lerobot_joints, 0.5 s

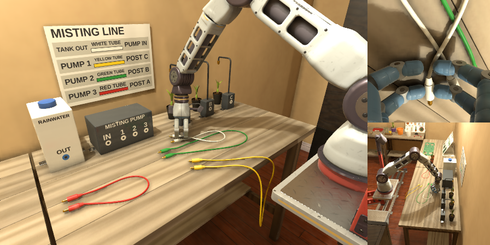R joints -10 49 96 14 43 -144, 846 140 2, -14 15 -98, -78 59 20, 11, tips 18 -13 129, 18 13 128, -18 13 128, -18 -13 128. Torso joints 380. Base. Camera 205 622 443, 72 -56 -42, -62 -78 -2
{"j1.pos": -9.9, "j2.pos": 48.6, "j3.pos": 95.6, "j4.pos": 14.4, "j5.pos": 43.2, "j6.pos": -143.8, "grip.pos": 8, "thumb_x.pos": 18.4, "thumb_y.pos": -13.4, "thumb_z.pos": 128.8, "index_x.pos": 18.4, "index_y.pos": 13.1, "index_z.pos": 128.4, "middle_x.pos": -18.4, "middle_y.pos": 13.1, "middle_z.pos": 128.4, "ring_x.pos": -18.4, "ring_y.pos": -12.9, "ring_z.pos": 128.5, "t1.pos": 380.0, "forward.pos": 0.0, "left.pos": 0.0, "turn_left.pos": 0.0}

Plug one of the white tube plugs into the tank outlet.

{"j1.pos": -10.8, "j2.pos": 47.7, "j3.pos": 97.5, "j4.pos": 11.9, "j5.pos": 39.4, "j6.pos": -141.3, "grip.pos": 12, "thumb_x.pos": 18.4, "thumb_y.pos": -16.1, "thumb_z.pos": 130.2, "index_x.pos": 18.4, "index_y.pos": 16.0, "index_z.pos": 130.5, "middle_x.pos": -18.4, "middle_y.pos": 16.0, "middle_z.pos": 130.5, "ring_x.pos": -18.4, "ring_y.pos": -16.0, "ring_z.pos": 130.2, "t1.pos": 380.0, "forward.pos": 0.1, "left.pos": -0.2, "turn_left.pos": 0.0}
